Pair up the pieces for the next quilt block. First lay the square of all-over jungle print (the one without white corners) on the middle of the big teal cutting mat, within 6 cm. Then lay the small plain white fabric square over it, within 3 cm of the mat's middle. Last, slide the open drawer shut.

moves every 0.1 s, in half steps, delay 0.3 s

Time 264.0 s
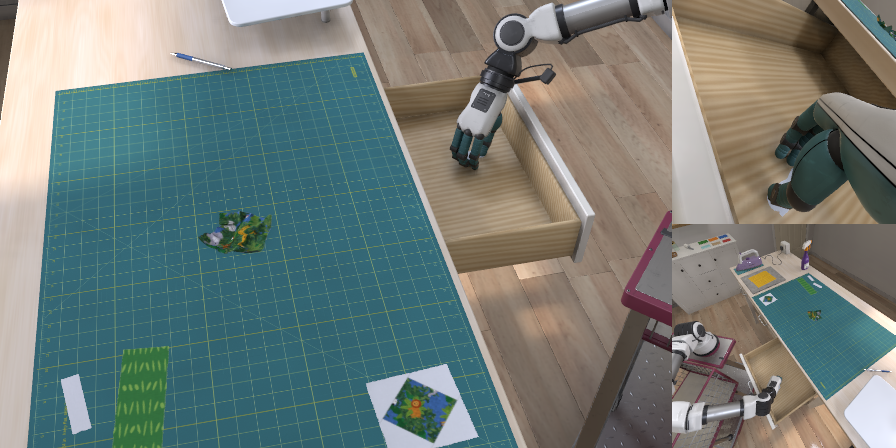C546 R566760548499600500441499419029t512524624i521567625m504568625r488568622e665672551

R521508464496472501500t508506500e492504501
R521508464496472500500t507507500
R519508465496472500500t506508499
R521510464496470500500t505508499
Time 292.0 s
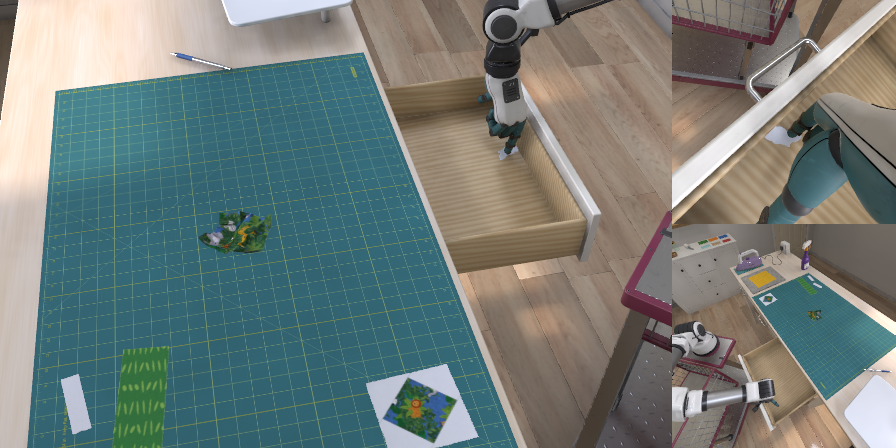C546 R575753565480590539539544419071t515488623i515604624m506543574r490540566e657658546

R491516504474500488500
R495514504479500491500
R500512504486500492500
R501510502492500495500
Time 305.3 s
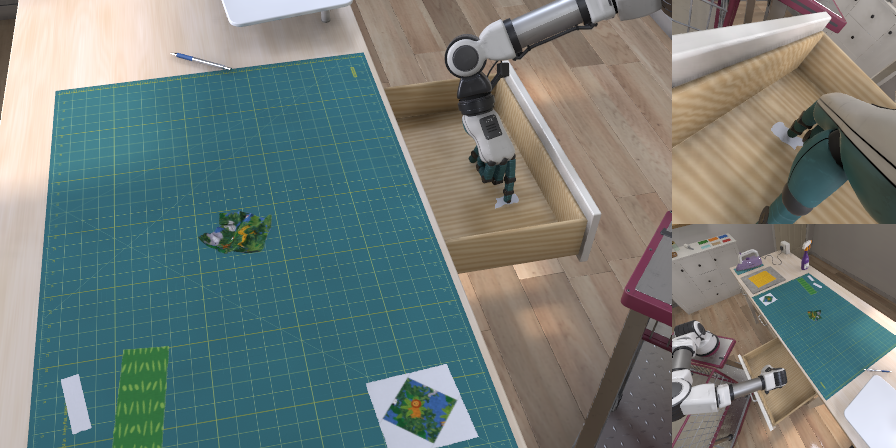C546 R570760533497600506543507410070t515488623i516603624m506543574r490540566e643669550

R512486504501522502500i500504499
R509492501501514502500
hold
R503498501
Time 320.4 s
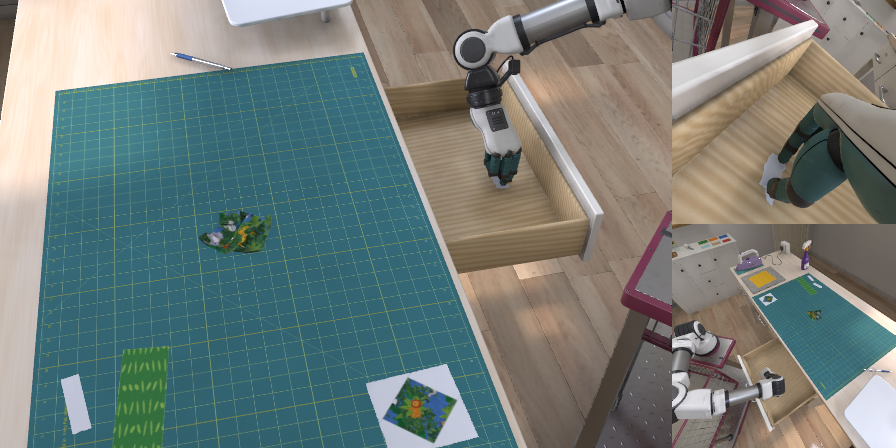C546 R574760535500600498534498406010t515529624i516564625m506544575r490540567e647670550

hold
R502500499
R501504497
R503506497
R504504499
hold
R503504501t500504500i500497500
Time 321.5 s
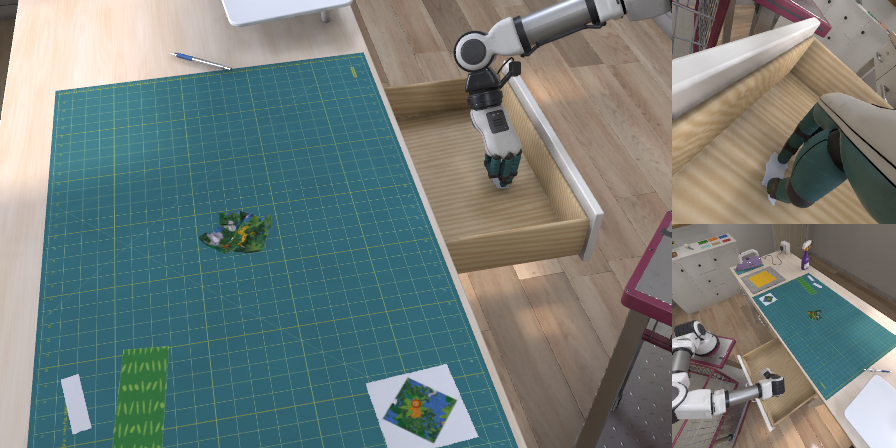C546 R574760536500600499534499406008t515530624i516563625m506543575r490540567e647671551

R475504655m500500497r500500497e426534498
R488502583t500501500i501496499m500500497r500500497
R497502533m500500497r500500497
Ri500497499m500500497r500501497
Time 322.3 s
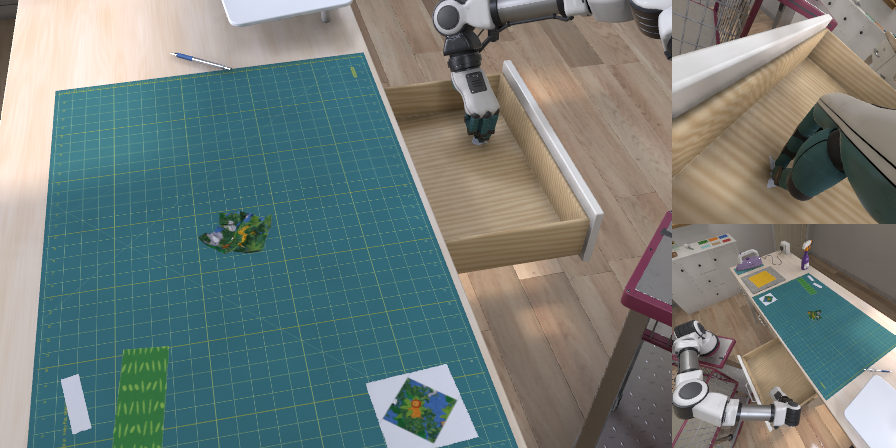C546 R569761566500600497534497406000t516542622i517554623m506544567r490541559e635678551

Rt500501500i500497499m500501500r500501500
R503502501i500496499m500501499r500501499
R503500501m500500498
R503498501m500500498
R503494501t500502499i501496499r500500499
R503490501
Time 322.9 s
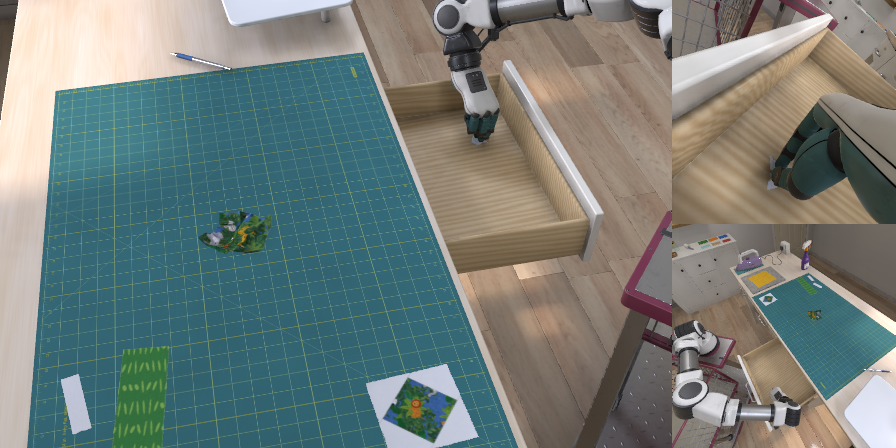C546 R569761566500600498534498406000t516541622i517553624m507545564r490543557e635678551

R502486499
R502486499i500497499
R501486502t499499502i499501502m500499511r500497510
R501486502
R502488499t500500502i500498501
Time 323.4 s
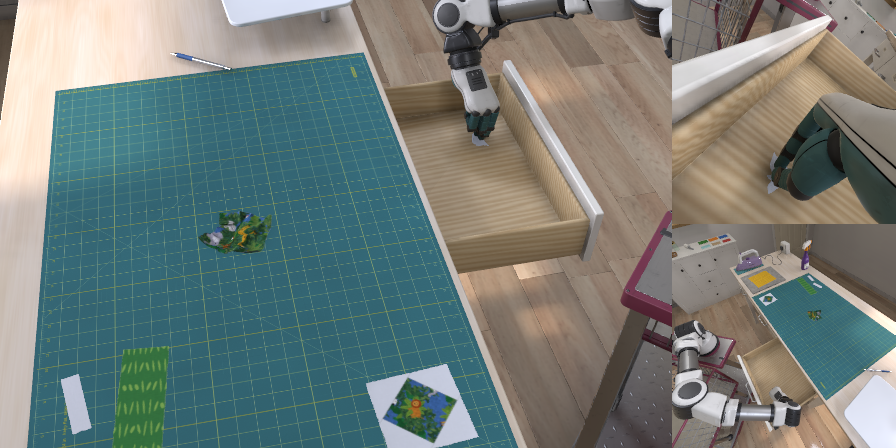C546 R569760566500600498534498406000t516541622i517553624m507545563r490543556e635677551

Rt500504501i500497500
R503496501t501504499i501495499
Rt501510497i502489497m500500497r500500497
Rt500506498i501493498
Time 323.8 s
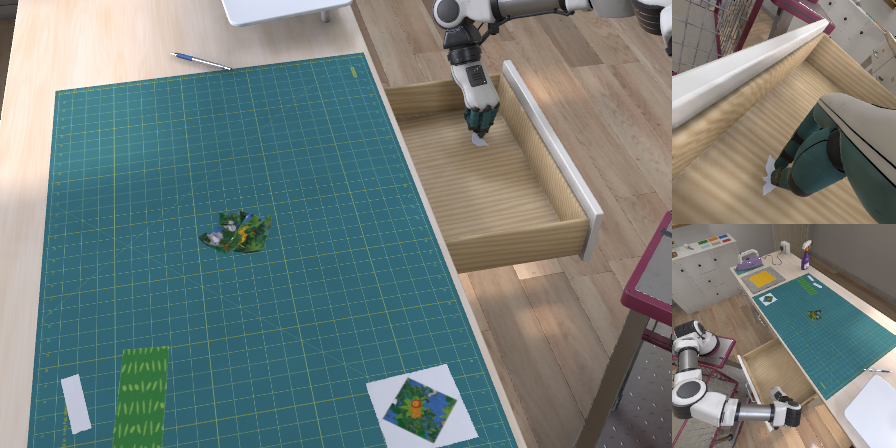C546 R568757566500600498534498406000t515539624i516554626m507544574r490540566e635676550

Rm500500497r500500497
Rm500500497r500501498
R500506500t501505498i501496498r500501498
R498514501m500500499r500501499
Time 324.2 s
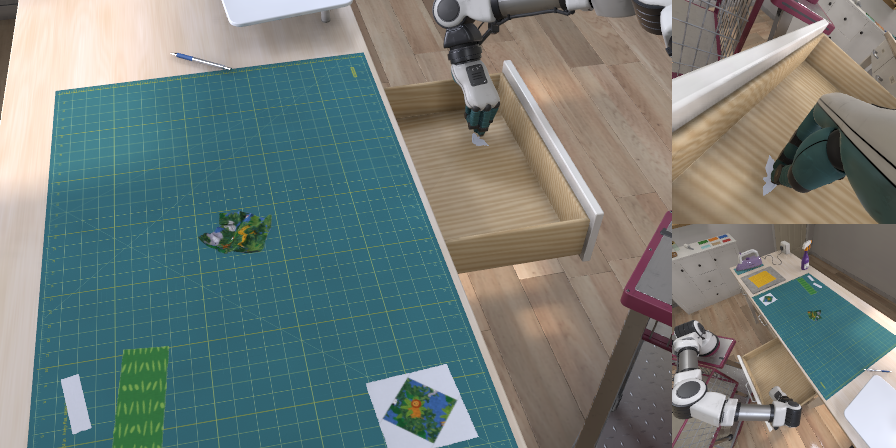C546 R568757566500600498534498406000t515541625i517551626m507544572r490540564e635676550

R498516501t501504498i501498499
R500512500t500503499i500502500m500500502r500500502
R500506500m500500504r500499503
R503504497t501510498i501494498m500500502r500499502
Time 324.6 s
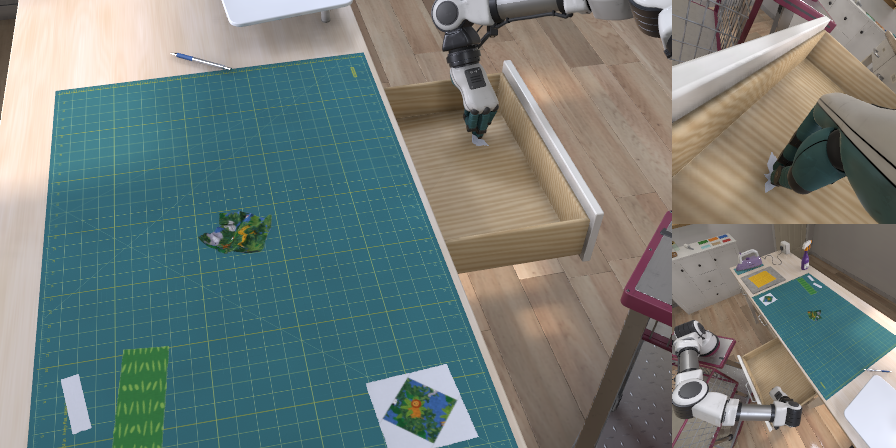C546 R568759566500600498534498406000t515539625i517550625m507544569r490541561e634677550

R506504476t501512496i502490496m500500497r500501497
R511504445t501513496m500500497r500500497
R517502380m500500497r500500497
R524500320t501514496i500492497m500500497r500501497e546444491
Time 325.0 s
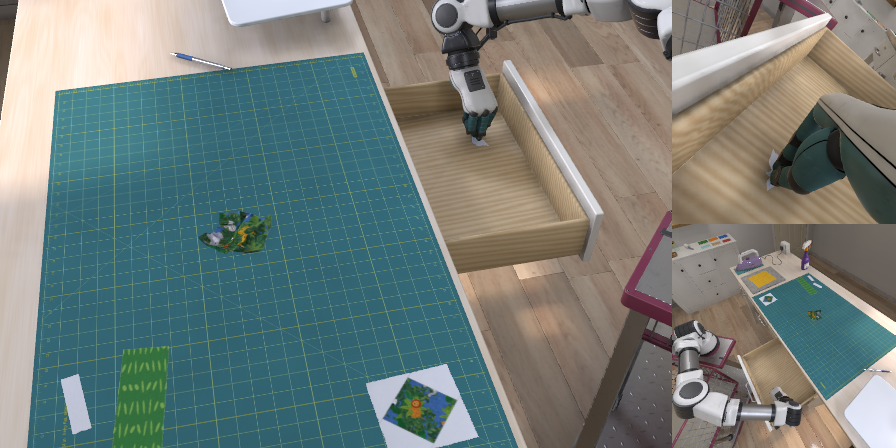C546 R568760566500600498534498406000t515539625i518549625m507544572r490540564e634678551

R532500289m500500497r500501497e536440487
R532500289t501515496m500500497r500501497e516450485
R530500322m500500497r500501498
R521502385m500501498
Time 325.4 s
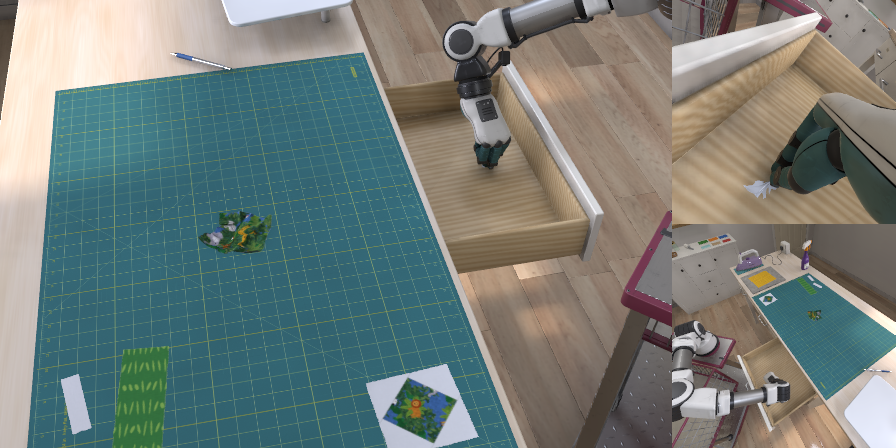C546 R571760538500600499534499406000t515538625i518548625m507544567r490542559e642670550

R512502442m500501498r500501499
R506502476
hold
R504502499497500499500
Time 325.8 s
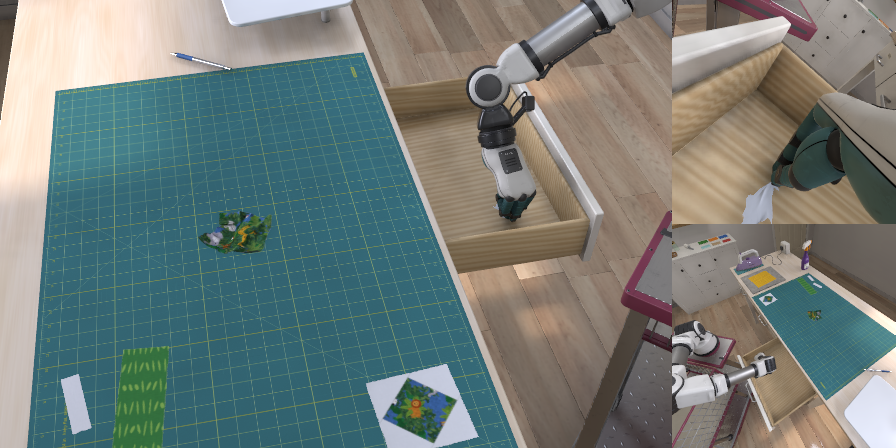C546 R576760507500600499534499406000t514540626i517549625m507544564r490543556e644660547

hold
R504502499
hold
hold
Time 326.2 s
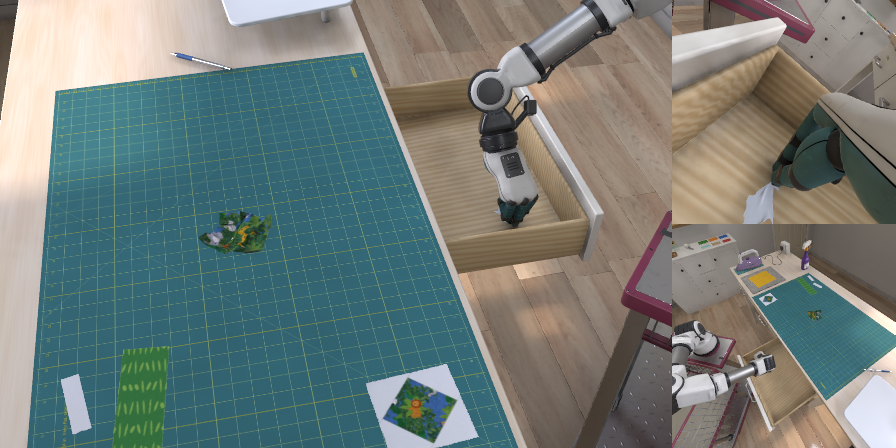C546 R576760505501600498534498406000t514540626i517549625m507545563r490543556e643660547

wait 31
R503500501
R503498503
R503494503
R503492503
R501488504
R501486504
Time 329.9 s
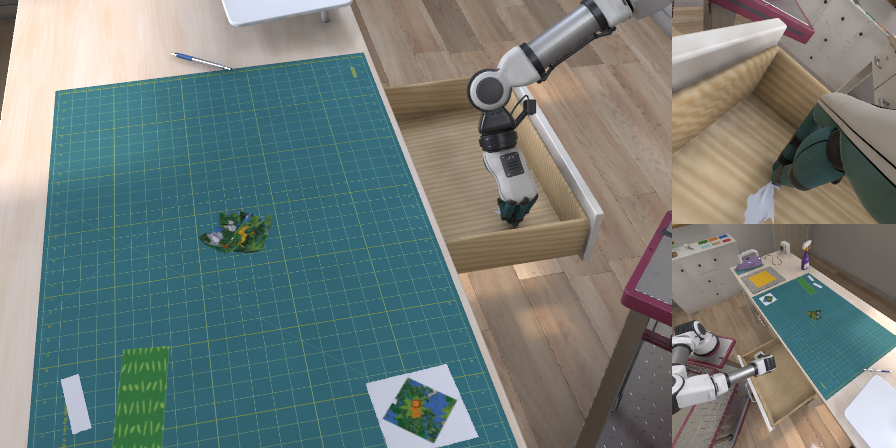C546 R576760506501600498534498406000t514540625i517549625m507545563r490543556e644661547

R501486502
R502488499t501503499i499501500m500499503r500499503
R502492499t501502499i500502501m500499506r500498505
Rm500499508r500498507
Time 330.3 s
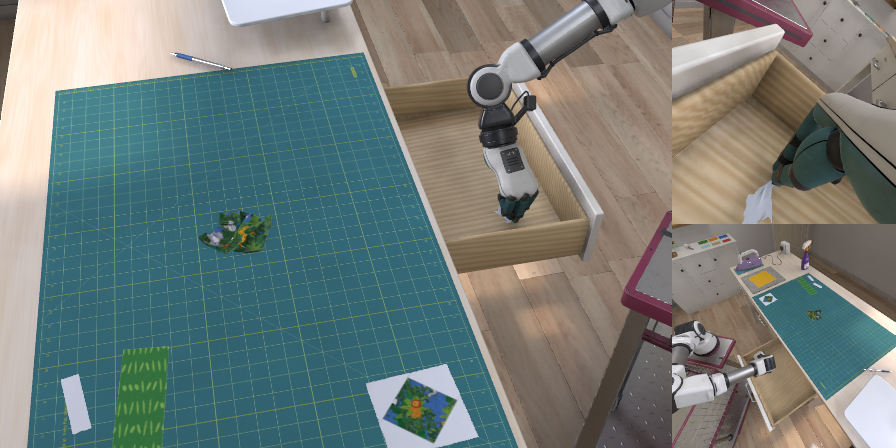C546 R576758506501600498534498406000t514540625i517549625m507545563r490543556e644660547

Rt502505498i501498499m500500506
R503496501t501507498i501495498m500500503
Rm500500499r500500499
Rm500500498r500500498
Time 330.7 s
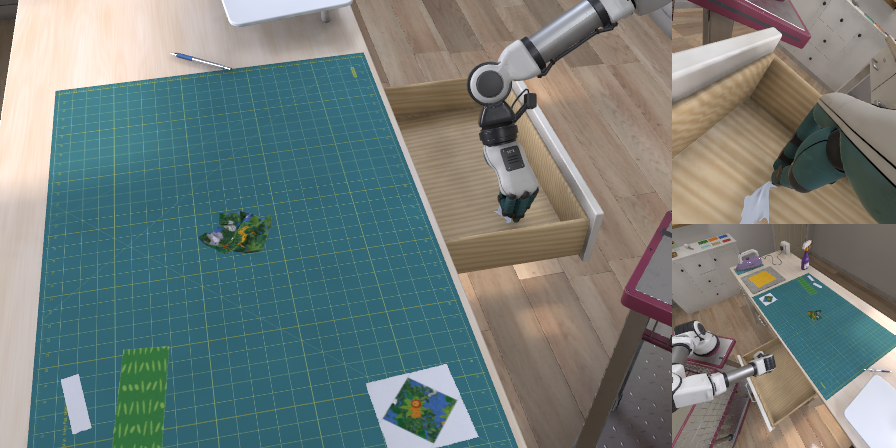C546 R576757506501600498534498406000t514540625i517552626m507543570r490541562e644659546

R503498501500502500500m500500498
R501498504500504500500t501505498m500500498r500500499
R502498506500508500500t501504498i500496499m500500499
R501498508500512500500t501500499i500501500m500500502r500500502
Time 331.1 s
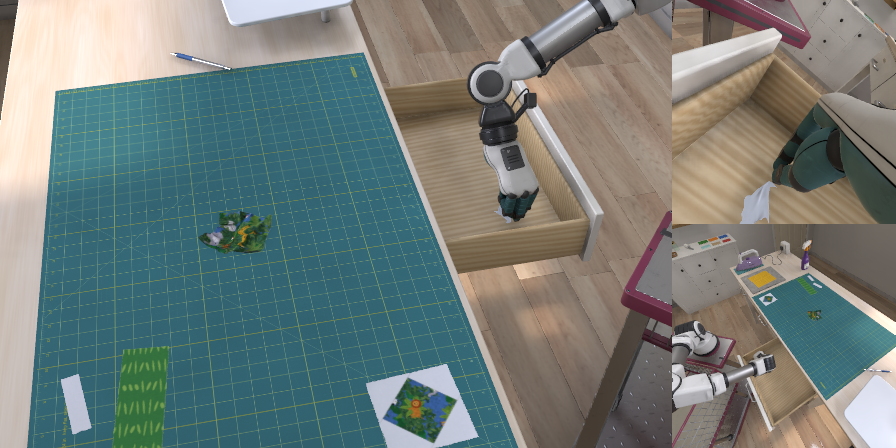C546 R576757506501600498534498406000t514542625i517552626m507544570r490541562e644659546

R499498509500516500500t501493500i499507500m499500505r500499504
R498498511501520502500t501491500i499509500m499500505r500499504
R499500513501522502500t500490500i498510500m500500503
R499500515500522500500t500494500
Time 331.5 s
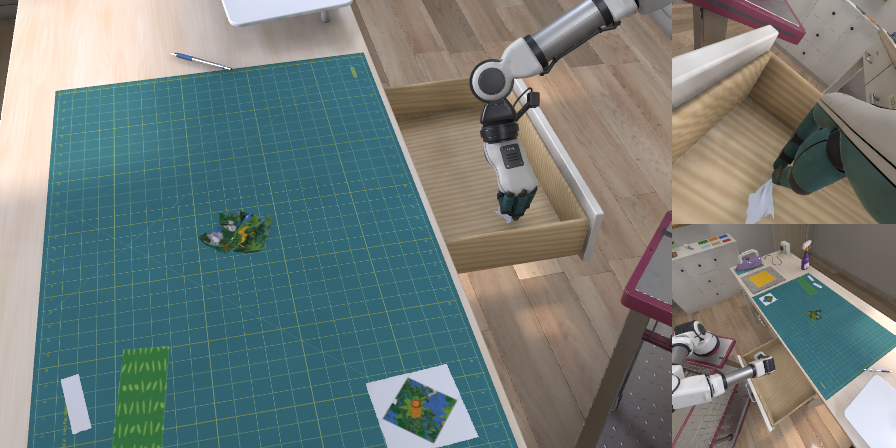C546 R576757508501600498527498404000t514540624i517553626m507544570r490541562e646659546

R499502513500522500500t500495500i499505500
R499502509500518500500t500498500
R502502506500514500500t500498500i499503500
R501502504498510501500
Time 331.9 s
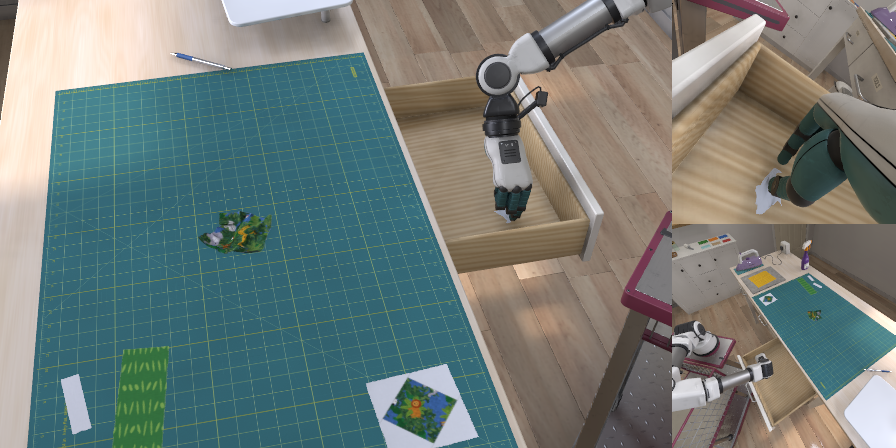C546 R575758510501600498511498401008t515530624i515563626m506544574r490540566e650659547

R503504501499506503500i500501500
R503506501
R503504501
R502502499
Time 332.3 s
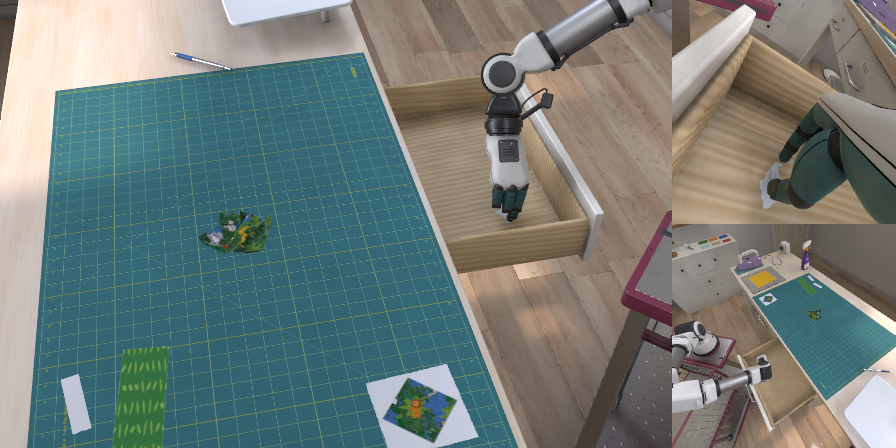C546 R575759512500600497502497400012t515528624i515566626m507544574r490540566e652659547

hold
hold
hold
Rt500502500i500497500
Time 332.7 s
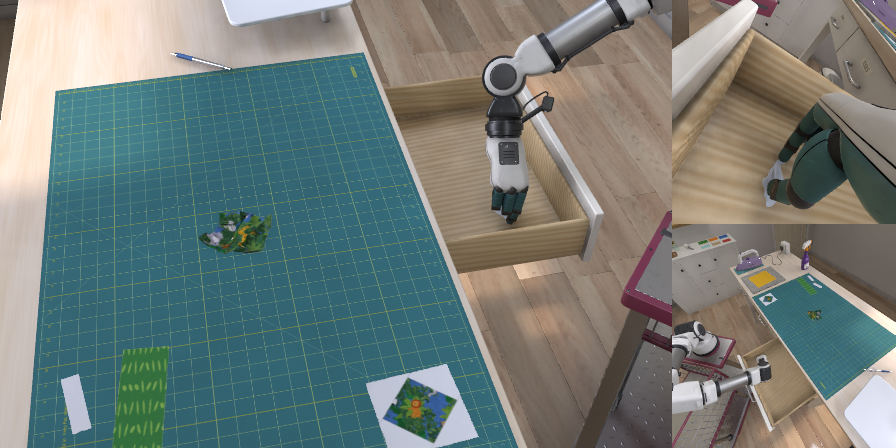C546 R575760512500600498501498400012t515528624i515566626m506544574r490540566e652660547

Rt501507499i501493498m500500498r500501498
Rt500502500i500497499m499500500r500501500
Ri499501500m500500501r500500501
Rt500499500i500501500m500500501
Rt501504499i501496499m500500498r500500499
Rt500501500i500499500m499500500r500500501
Rt500504499i500497499m500500499r500500499
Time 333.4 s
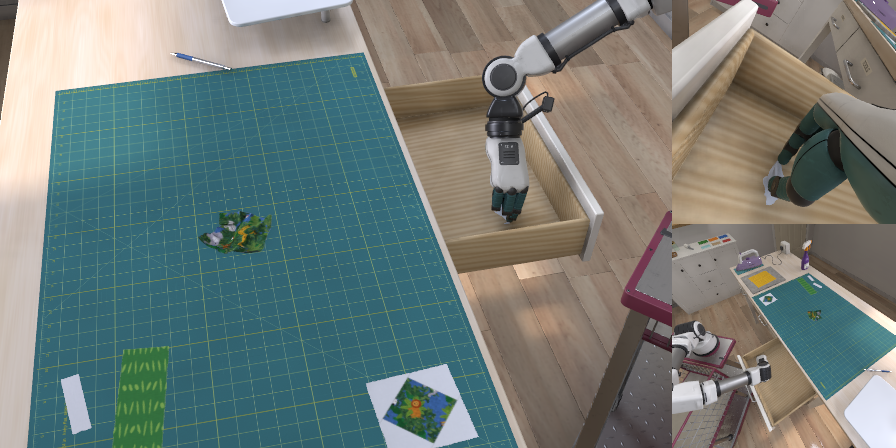C546 R575760511500600498501498400007t515531624i515563625m506543574r490540566e652660547

Rt500505499i500495499m500500497r500500497
Rt500497501i499504501m500500501r500500501
Rt500500501i500501501m500500501r500500501
Rt500497501i500502501m500500503r500500502
Rt500502500i500498500m500500501
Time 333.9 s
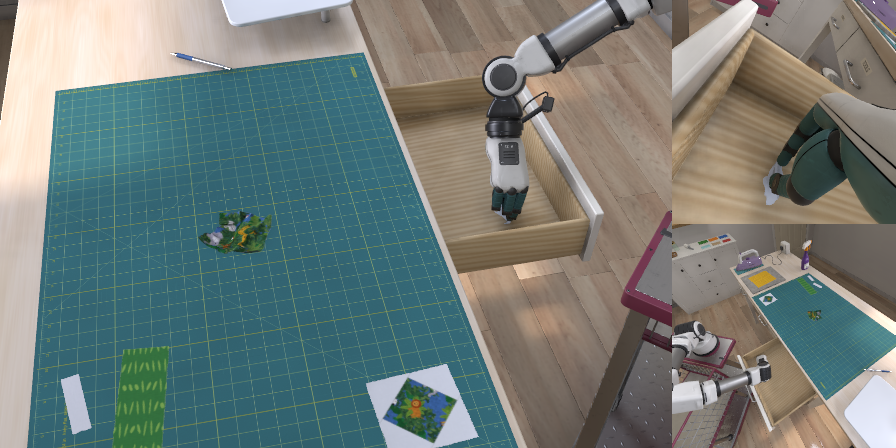C546 R575760511500600498501498400001t515535623i516559624m506544572r490540564e652660547

Rt500499500i500502500
Ri500500501
hold
hold
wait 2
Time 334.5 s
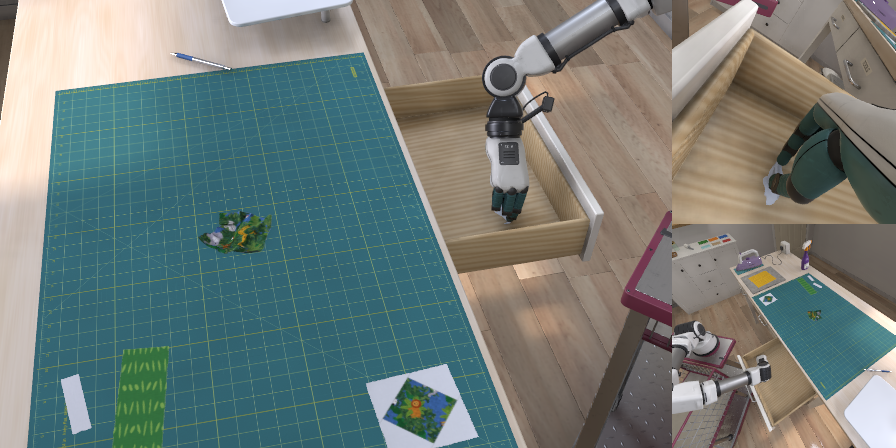C546 R575760511500600498501498400004t515533624i516561625m506543574r490540566e652660547

R502498499497500499500
Ri500498499e496502500
R503498501498500501500t500504499i500493498m500500499r500500499
Rt500508498i501490497m500500497r500500497
Rm500500497
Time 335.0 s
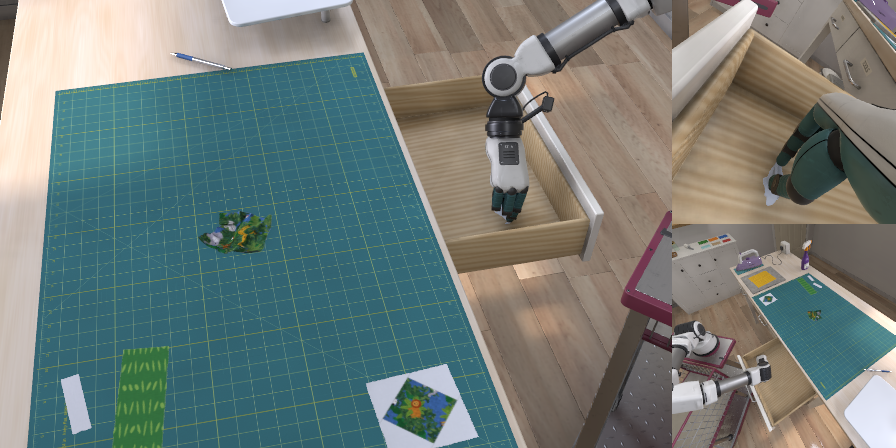C546 R575760511500600497501497400004t515533624i516561626m506543574r490540566e652661547

Rt500502499i500498499m500500497r500500497
Rt500498502i499505502m500500503r500500503
Rt500498501i499503501m500500503r500500503
Rt501503499i501497499m500500499r500501500
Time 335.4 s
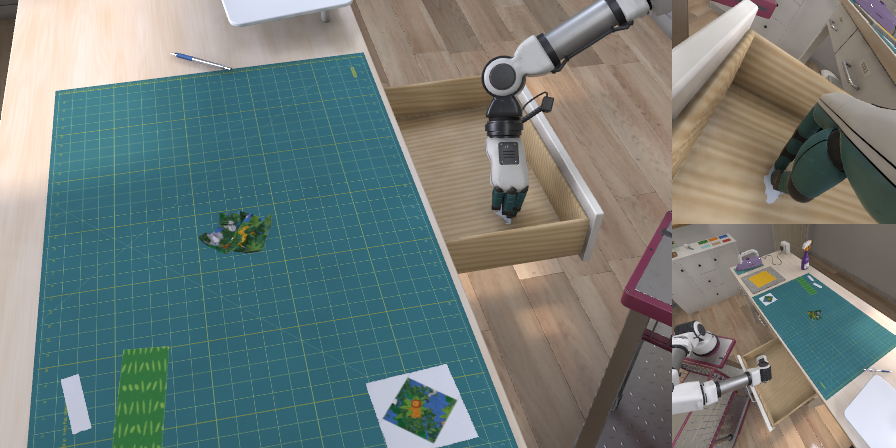C546 R575760511500600496501496400000t515539623i517552623m506543572r490540563e652661547

Rt501500500i500501500m500500501r500500501
Rt500504499i500498499m500500499r500500499
Rt499500502i499501502m500500502r500499502
Rt499501501r500500501
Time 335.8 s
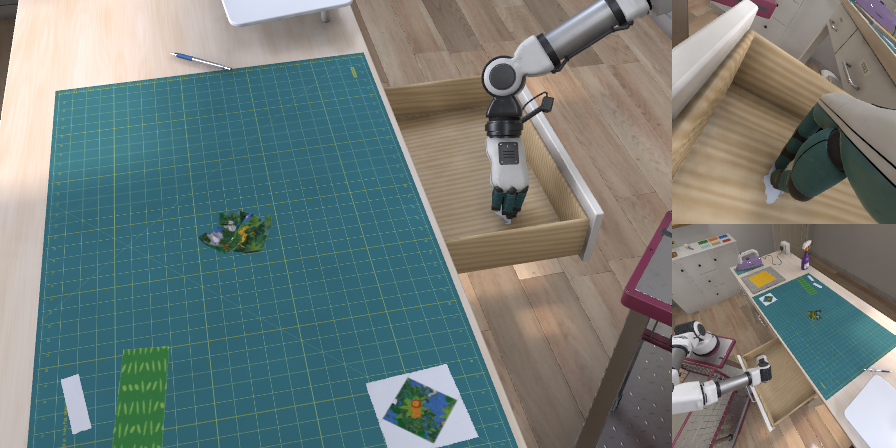C546 R575760511500600496501496400000t516539623i517553624m506543572r490541564e652661547

Rt500502501i500498501
Rt500504500i501495499
Rt500505500i501494498
Rt500506500
hold
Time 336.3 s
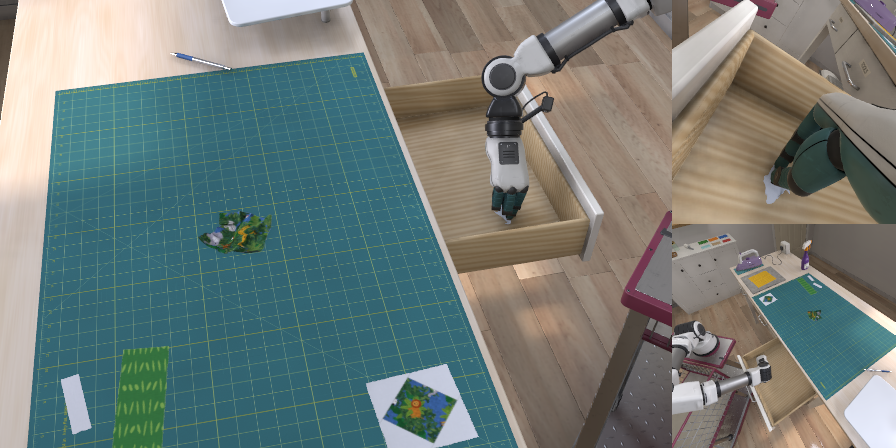C546 R575760511500600496501496400000t515540624i516554626m506543574r490540566e652661547

Rt500506499i501496499
hold
hold
Rt500506498i500498499
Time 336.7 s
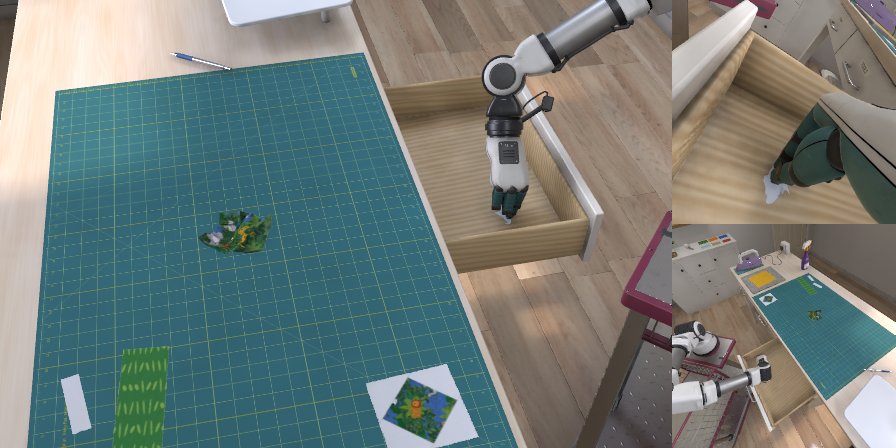C546 R575760512500600496501496400000t515541626i516553626m506543574r490540566e652661547

Rt501510497i501493498m500500499r500500499
Rt501514496i502489496m500500497r500500497
hold
Ri501488496m500500497r500500497
Rm500500497r500500497
Rm500500497
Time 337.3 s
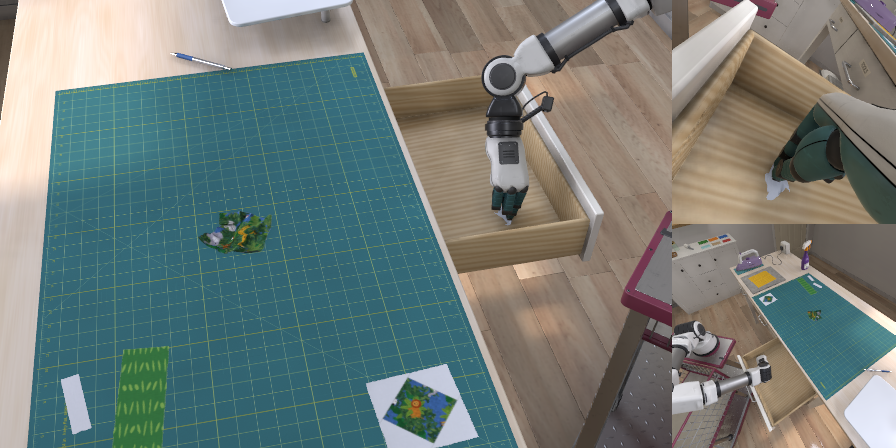C546 R575760512500600496501496400000t515544625i517554626m506544572r490540564e652661547

Rm500500497r500500497
Rm500500497
Rm500500497r500501497
Rm500500497
Rm500500497r500501498
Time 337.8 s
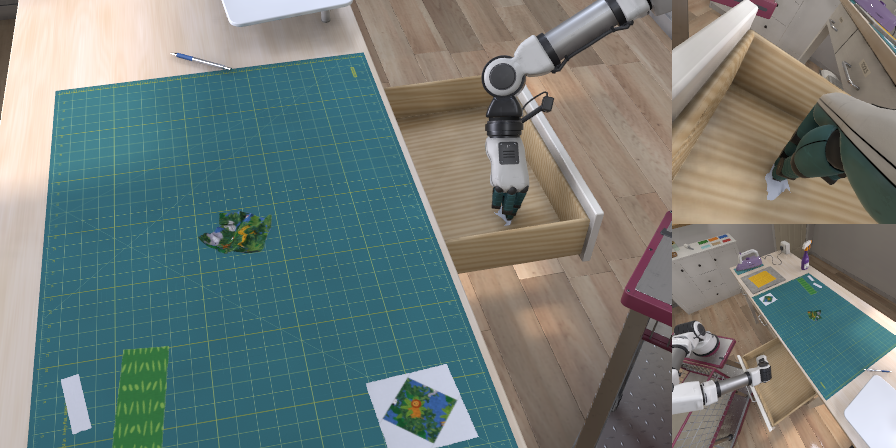C546 R575760511500600496501496400000t515545625i516555626m506545569r490540560e652661547

Rm500500497r500501498
Rm500500497
R502496499r500501499
R502492499
R502488499
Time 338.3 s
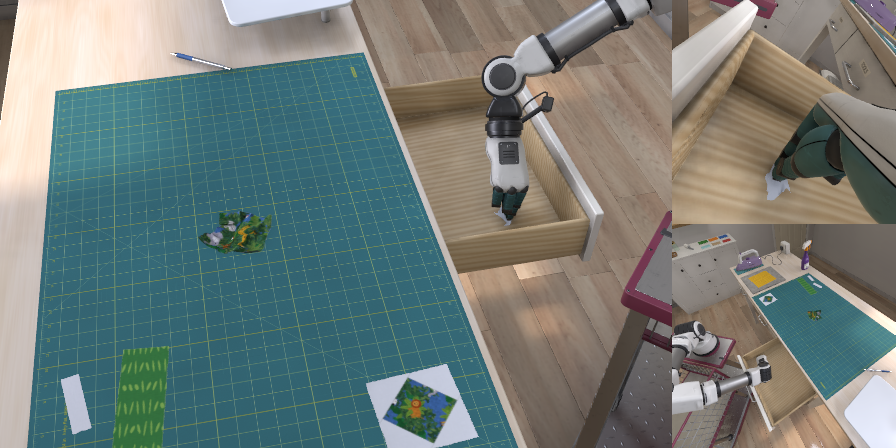C546 R575760511500600496501496400000t515545625i516555626m506545565r490542556e652661547

R504486499
R502486495
R501486491t500500499i500497499m500499500r500500501
R501486487t500499499m500499504r500499505
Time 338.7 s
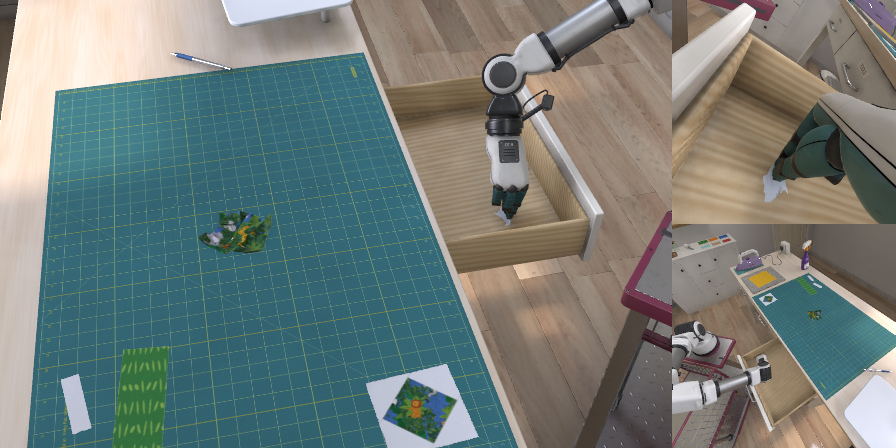C546 R575759511500600496501496400000t515545625i516555626m506545564r490543556e653660547

R502488482m500499507r500498507
R501490485t502508497i502490497
R500492489t501506498i501493498m500500501r500500501
R500494496
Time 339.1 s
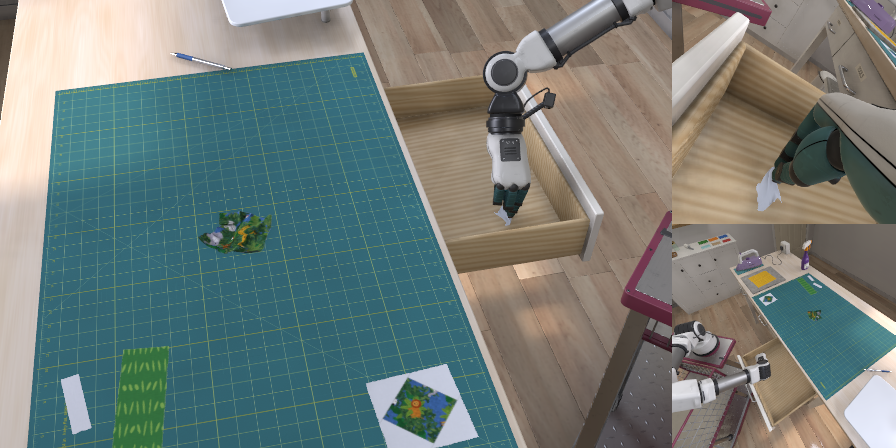C546 R575757509500600496501496400000t514542625i516554626m506544566r490542559e653658546

hold
hold
Rt501505498i501495498
hold
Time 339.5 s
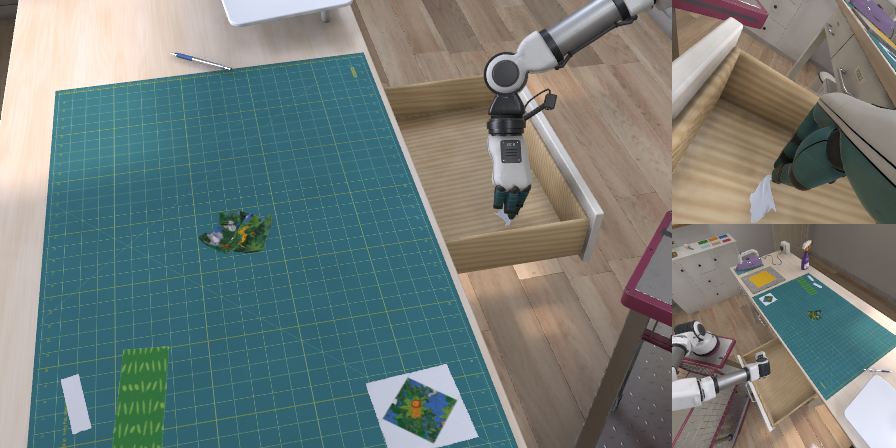C546 R574756507500600496501496400000t514542625i516553626m506544569r490541561e652657546

hold
R503498501t501505498
R501498504t501502499i501498499m500500501r500499501
R501498508500498500500t500497499i500503500m500500504r500499503
R502500510500496500500t500492500i499507500m500500505r500499504
R500502513500496500500t500491500i499508500m500500504
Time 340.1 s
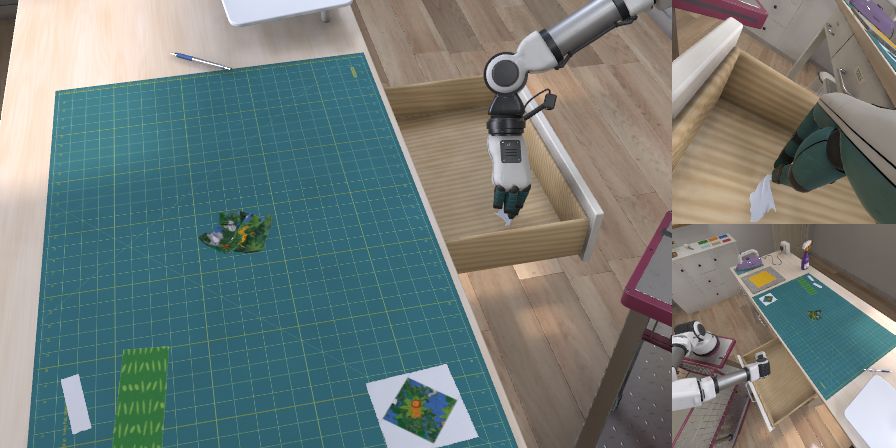C546 R574756507500600496501496400000t515542624i517553626m506544569r490541561e652657546

R500502513498496501500t500492500i499507500r500500502
R500504513498496501500t500494500i499506500
R501506515500496500500t500494500i499506500
R502506510500496500500
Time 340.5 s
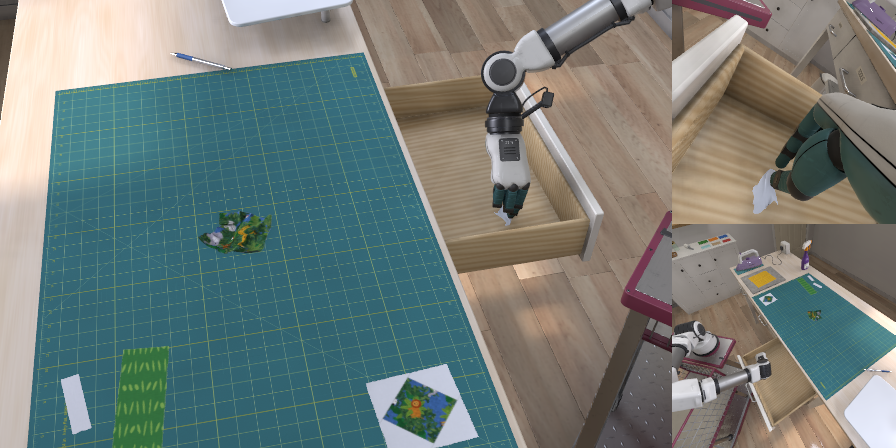C546 R574756509500600496503496400001t515535624i516559625m506544573r490540565e652659547

R501506504500496500500t500497500i499504500
R503506501
R503504503500498500500i500501500
R503504503
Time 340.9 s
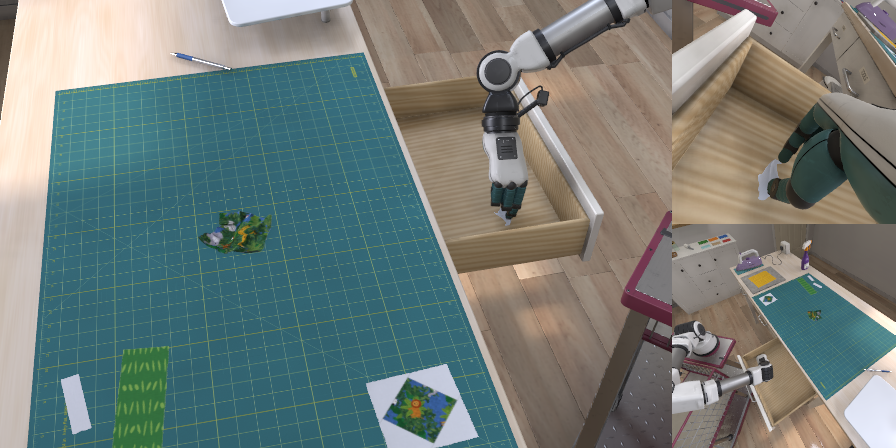C546 R574758512500600495506495400012t515528624i515566625m506544574r490540566e651661548

R503506501
R502506499
R502504499
R502504499
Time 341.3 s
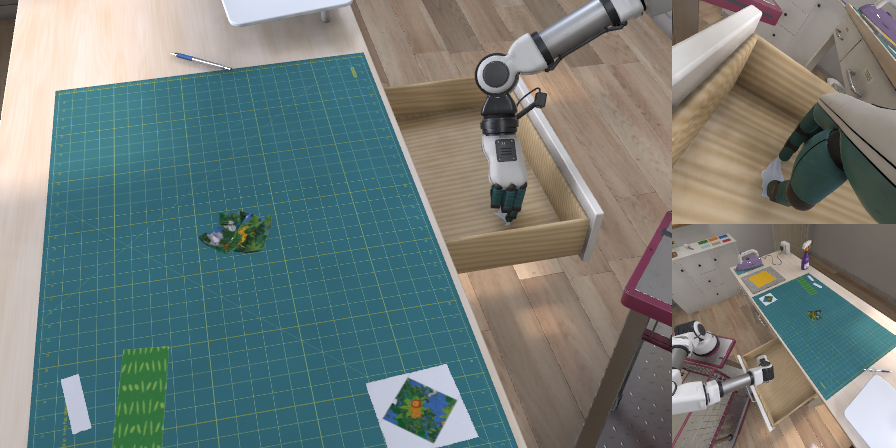C546 R574759512500600495508495400014t515527624i515567625m506544574r490540566e651662548

hold
Rt501500501
Ri500499500
hold
R502504499500504500500t500499501
R502504499500510500500
R502504499498516501500e506498500
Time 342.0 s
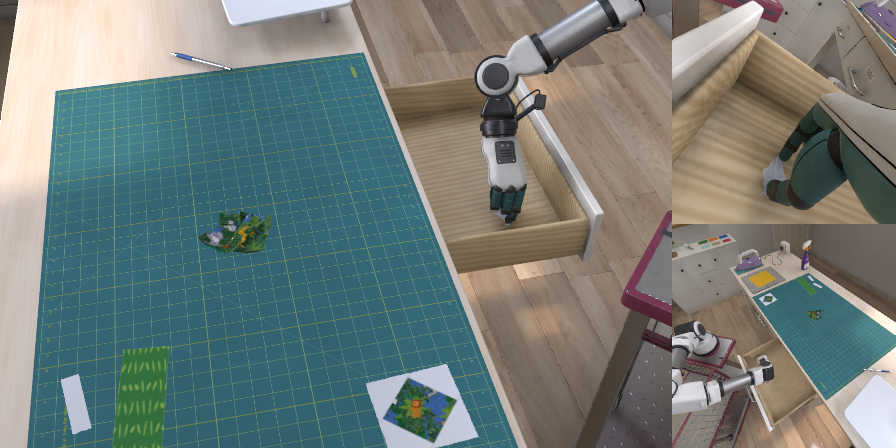C546 R574760512500600496508496400013t515527624i515567625m506544574r490540566e650662548

R500504500498520501500
R498504501498526501500
R498504501498530501500
R498506501498536501500t501498500
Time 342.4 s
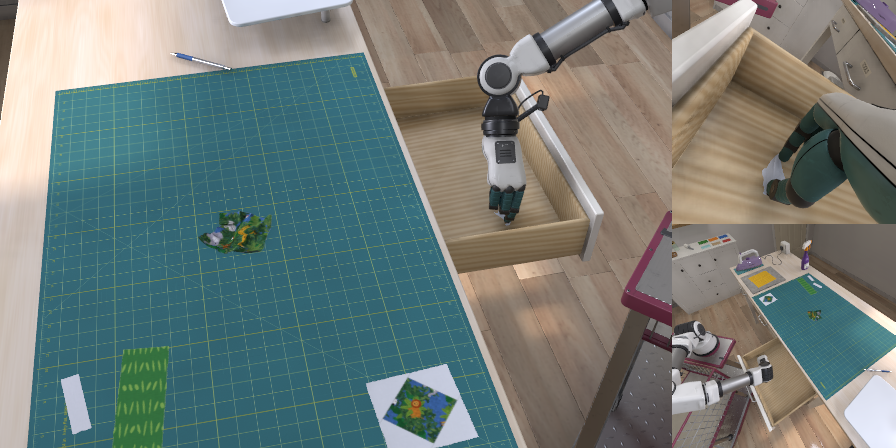C546 R574760512500600496502496400013t515527625i515567625m506544574r490540566e651661548

R496506501498538501500
R496504501498538501500
R496504501498538501500t501497501
R499504503498538501500
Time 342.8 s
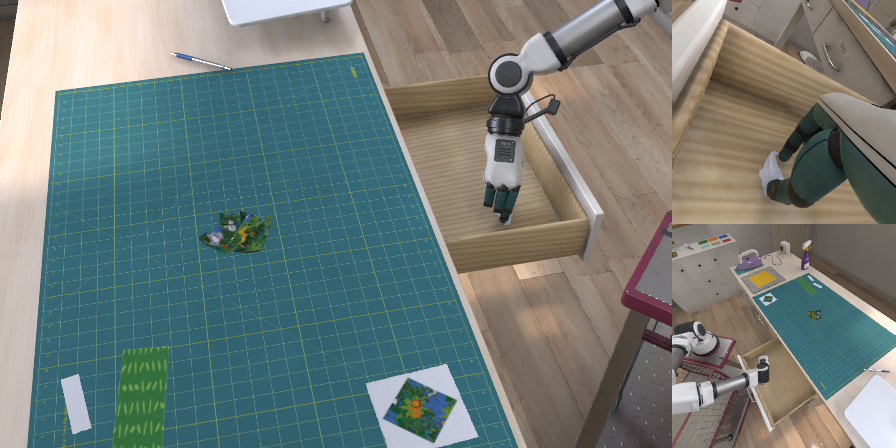C546 R573760512499600497480496402012t515528624i515567625m506544574r490540566e655659547

R499504503498538501500
R499504503499538503500
R499504503499538503500t502497501
R499504503498540501500
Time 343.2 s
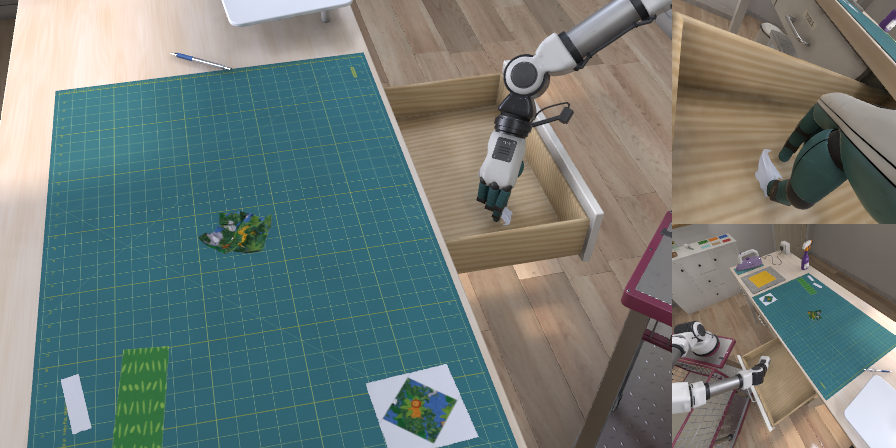C546 R571760513499600497454497411013t514528624i515567625m506544574r490540566e660655545

R499504503498540501500
R500504504499540503500t503497501
R500504504499538503500
R500504504498538501500
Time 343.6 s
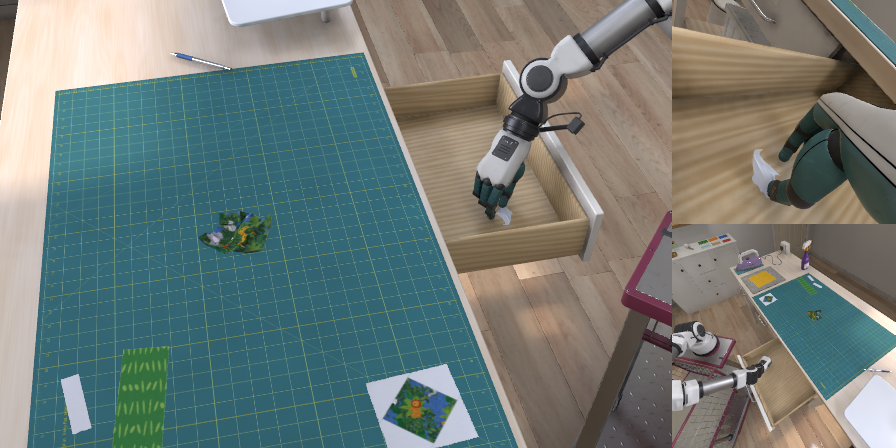C546 R570760514498600497431496427013t514527624i515567625m506544574r490540566e662650542

R500506504498538501500
R501504504499538503500t503497500
R501504504499534503500
R503504501501528502500t504497501
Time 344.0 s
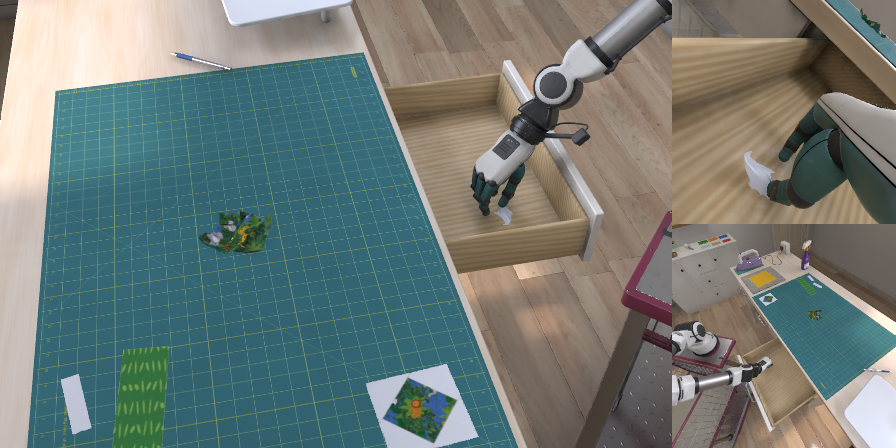C546 R569760515497600498414496449013t514527625i515567625m506544574r490540566e662644539

R502504499500524500500
R503504501498518501500t504497501
R504504500499512503500
R506504498499508503500
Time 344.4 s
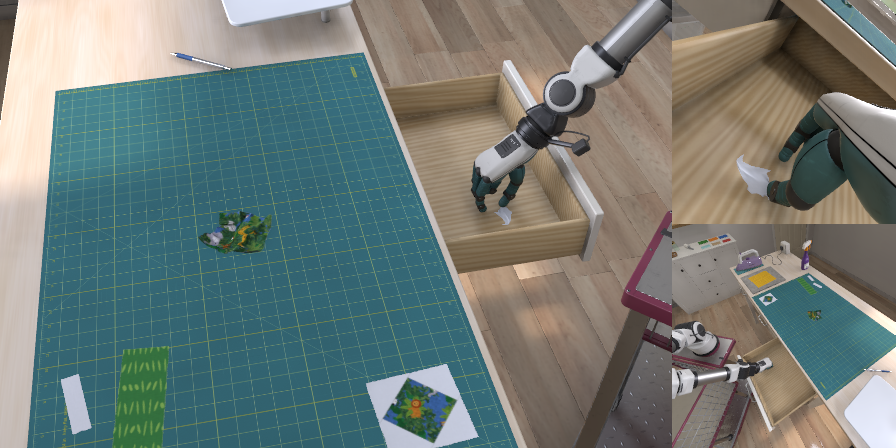C546 R569760516496600499404496472013t514527624i515567625m506544574r490540566e659638535

hold
hold
Rt504496501
hold
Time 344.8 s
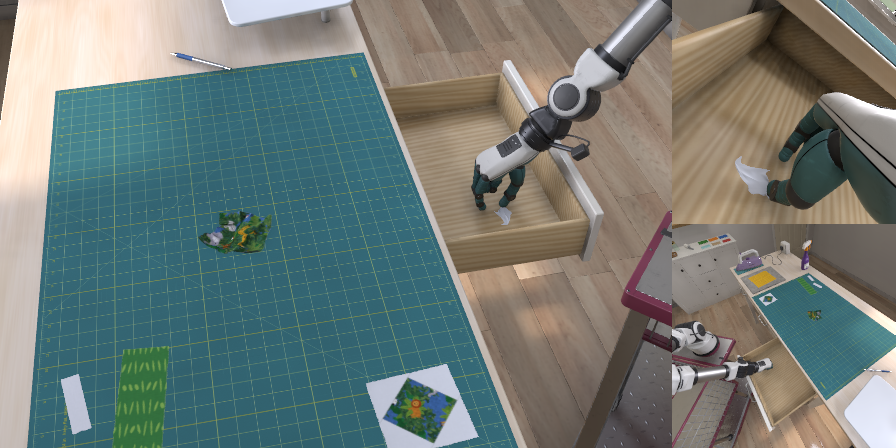C546 R569760516496600499402496481013t514527624i515567625m506544574r490540566e658636534

hold
R502500499t505496501
R502496499
R502492499
R501490502501498502500t501499500
R500486504503492501500t497502500
R498486507503480501500t496503499
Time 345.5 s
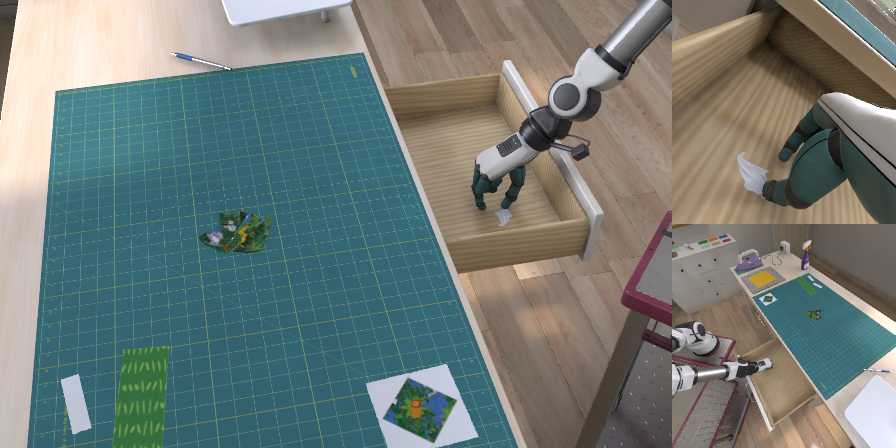C546 R569760516496600499402496482016t519524625i515567625m506544574r490540566e658636534

R499486509503470503500
R498488511503464503500
R498488511505464502500
R499490513506464504500e515532518
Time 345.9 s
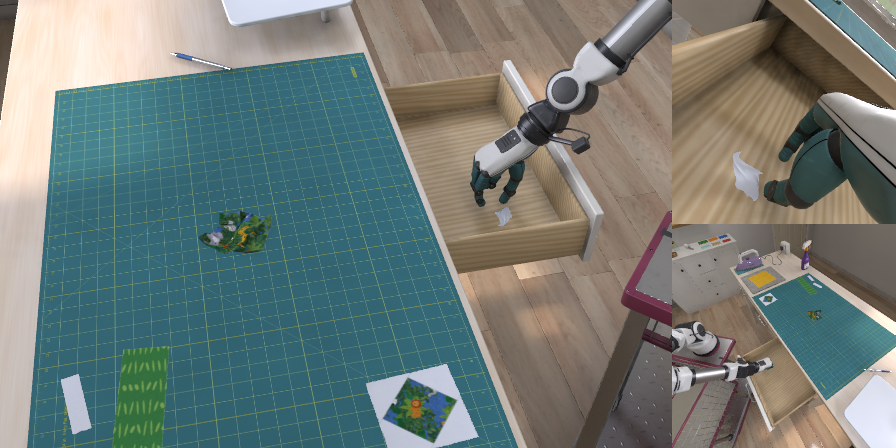C546 R568758517495600500404495472014t516526625i515567625m506544574r490540566e660636534

R499492513506462504500
R497494514503464503500
R497494514503464503500
R497496514505464502500
